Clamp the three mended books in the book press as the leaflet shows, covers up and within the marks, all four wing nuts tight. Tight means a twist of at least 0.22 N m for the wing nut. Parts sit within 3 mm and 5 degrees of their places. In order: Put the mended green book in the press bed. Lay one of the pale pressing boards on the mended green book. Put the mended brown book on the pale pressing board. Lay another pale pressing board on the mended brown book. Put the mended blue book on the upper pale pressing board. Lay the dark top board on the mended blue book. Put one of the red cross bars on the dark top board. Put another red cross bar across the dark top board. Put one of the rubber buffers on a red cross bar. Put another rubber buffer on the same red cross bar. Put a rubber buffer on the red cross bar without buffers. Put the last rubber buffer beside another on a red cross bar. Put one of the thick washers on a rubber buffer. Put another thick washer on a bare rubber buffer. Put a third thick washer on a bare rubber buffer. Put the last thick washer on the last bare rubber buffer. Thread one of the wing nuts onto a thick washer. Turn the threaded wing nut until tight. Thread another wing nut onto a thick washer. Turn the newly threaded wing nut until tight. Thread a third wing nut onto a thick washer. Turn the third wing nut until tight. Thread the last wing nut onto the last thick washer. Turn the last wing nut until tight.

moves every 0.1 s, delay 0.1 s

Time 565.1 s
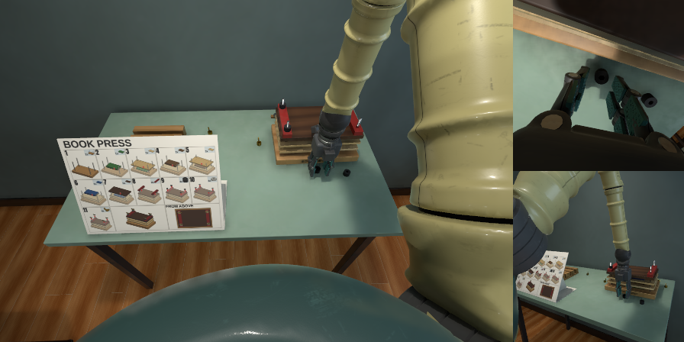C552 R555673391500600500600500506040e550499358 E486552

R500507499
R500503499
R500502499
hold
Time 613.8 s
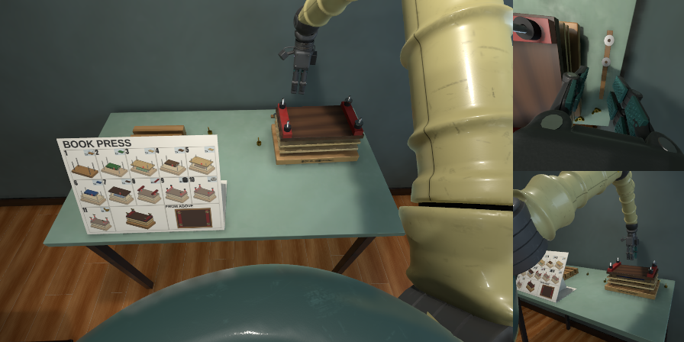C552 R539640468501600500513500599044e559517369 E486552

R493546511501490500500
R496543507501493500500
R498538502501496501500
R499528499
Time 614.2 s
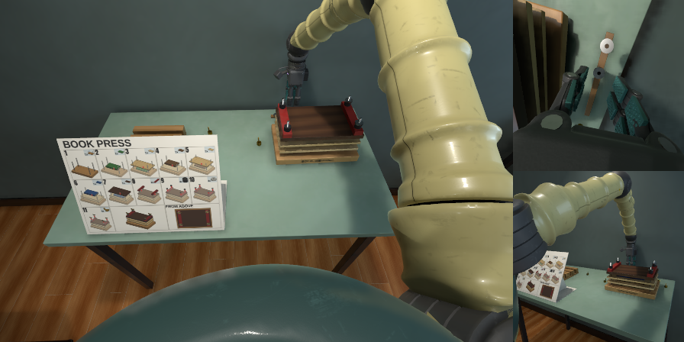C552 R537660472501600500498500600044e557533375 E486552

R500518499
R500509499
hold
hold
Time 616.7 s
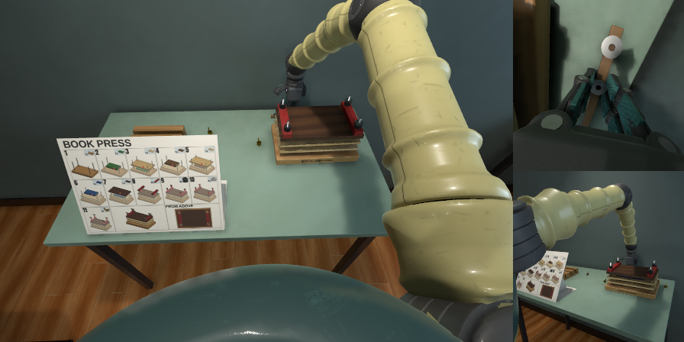C552 R537675472500600500497500600022e557544379 E486552

R499477499
R499465499500504500500
R499460498500509500500
R498458498499513500500
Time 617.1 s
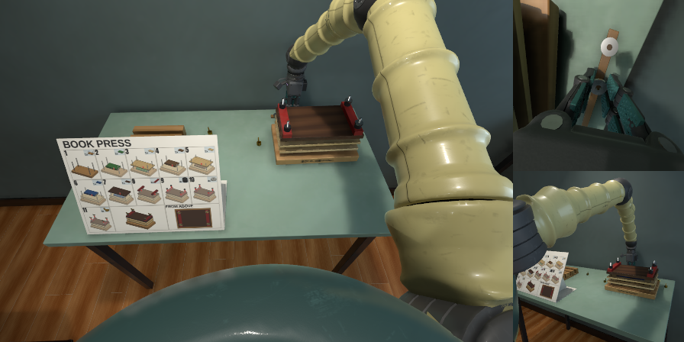C552 R537667472500600500499500600022e557537377 E486552

R497461496499515499500
R497462495500517499500
R496463493500517500500
R496466490499517500500
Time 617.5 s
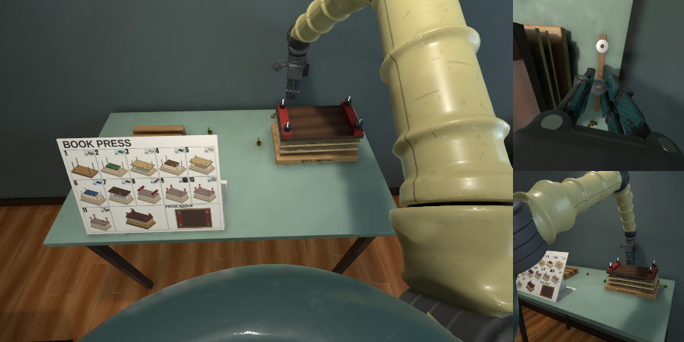C552 R536649470500600501522499598022e555524372 E486552

R496471486499517500500
R494474485500517500500
R492475484500517500500
R491476483499516500500
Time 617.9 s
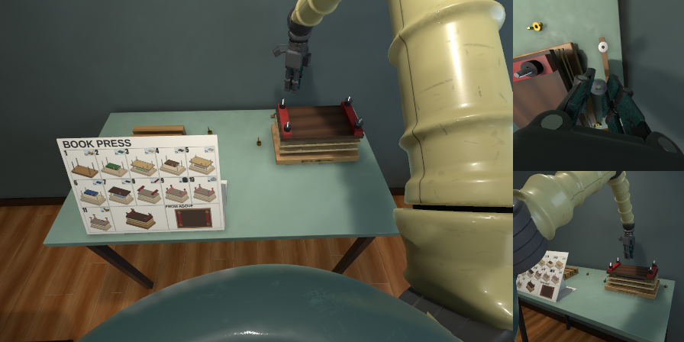C552 R534636465500600501547499588022e552511366 E486552

R490478482499516499500
R490483479499517500500
R490486475500517500500
R489490473500517500500
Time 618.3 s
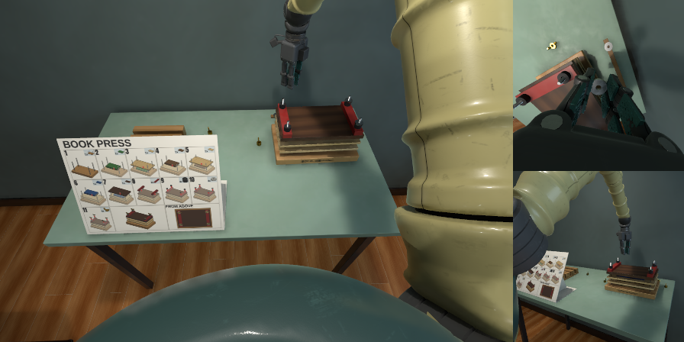C552 R530627457500600500568500573022e546500359 E486552

R488493472499517500500
R489496475499515500500
R492499479500512500500
R495506486500507500500
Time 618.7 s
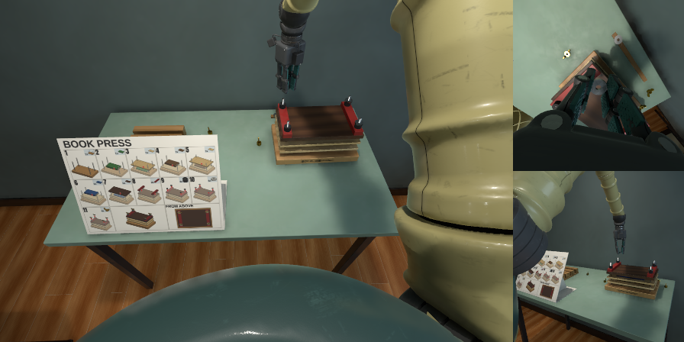C552 R525623445500600500584500554022e539491352 E486552

R497512493
R498512498
R499508500
R500504499
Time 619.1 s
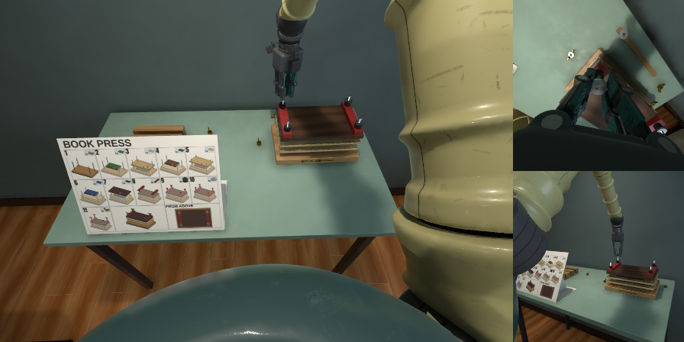C552 R524627441500600500587500549022e537491351 E486552

R500503499
hold
hold
hold
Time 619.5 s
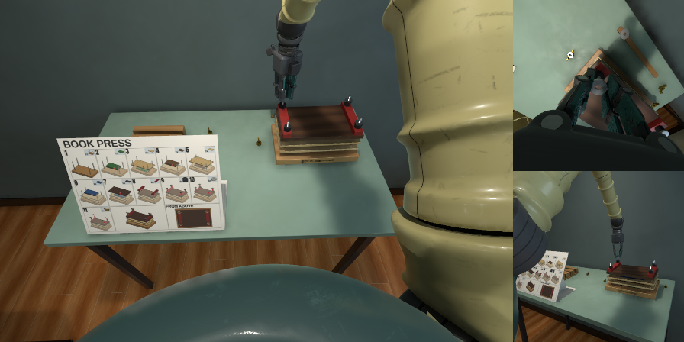C552 R524629441500600500587500549022e537492352 E486552

hold
R500501500
R500503501
R500503501
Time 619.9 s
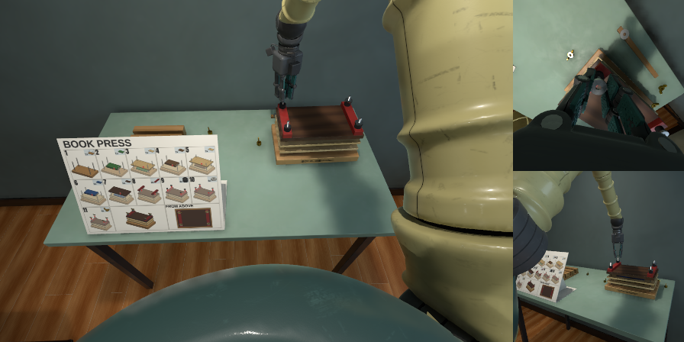C552 R524629442500600500587500549022e537492352 E486552

R499502501
R499500500
hold
hold
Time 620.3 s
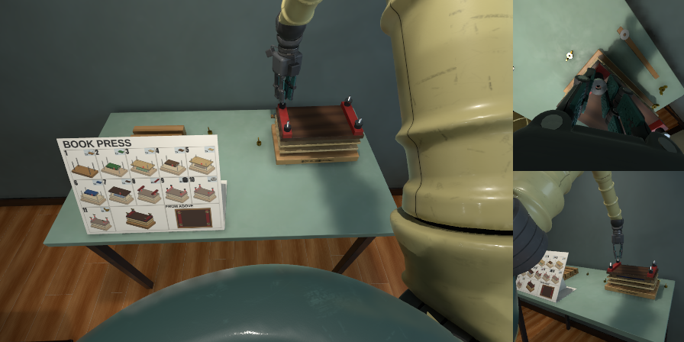C552 R524630442500600500587500549022e537493353 E486552

hold
R500501499
R500502499
R500503500
R500503500e495502501
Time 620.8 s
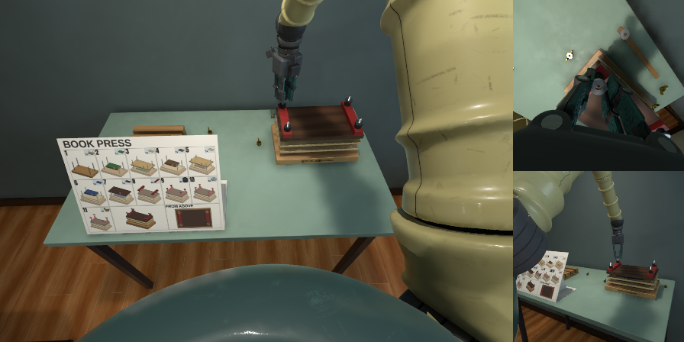C552 R524631442500600500587500549022e537493353 E486552

R500503500e495502501
R499502500e498502501
R499501500e499501501
Re500500501
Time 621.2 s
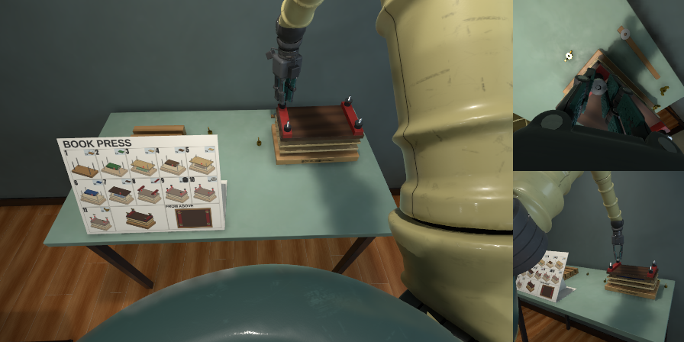C552 R524632442500600500587500549022e535494353 E486552

hold
hold
R500503499
R501506499
R500507499
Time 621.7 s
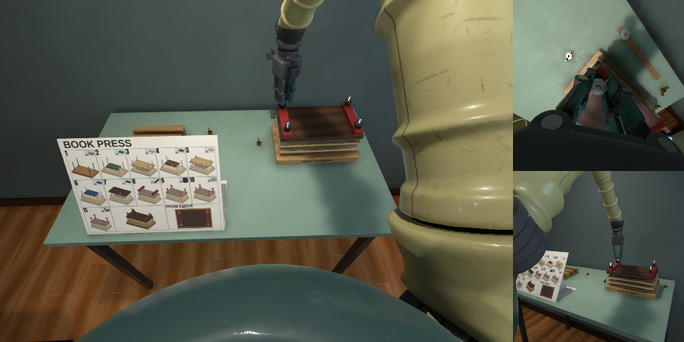C552 R524633442500600500587500549022e535494354 E486552

R500506500
R500505500
R500504500
R499503500
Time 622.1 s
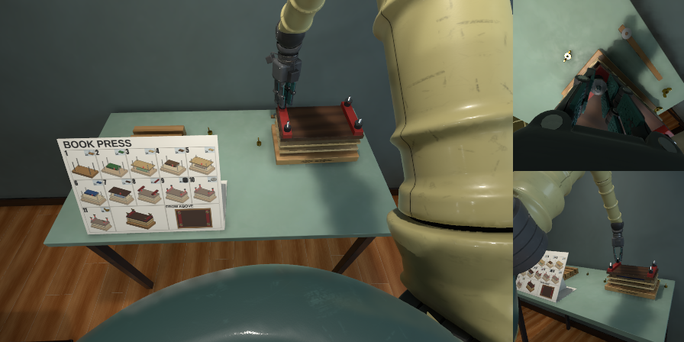C552 R524636442500600500587500549022e535496355 E486552

R499502500
hold
hold
hold
R500500500500500500521
